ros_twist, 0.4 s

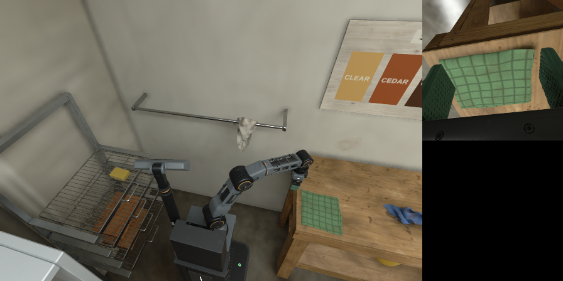R 323 -402 1083, 0 5 -100, 100 0 0, 92. Camera -519 -208 2147, 69 23 -69, 27 -96 -5

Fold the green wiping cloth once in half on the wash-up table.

finished: true
